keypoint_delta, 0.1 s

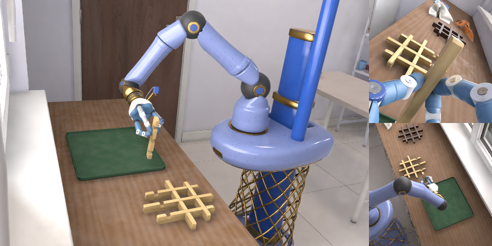R -59 506 1075, 42 29 -86, -90 1 -44, 7, tips 0 -16 146, 7 7 143, -6 7 143. Base. Camera 1436, 4 40 92, 100 -10 0

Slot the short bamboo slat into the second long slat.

R511478462488538511501539517t500512494i494493495m507492494 B500500500
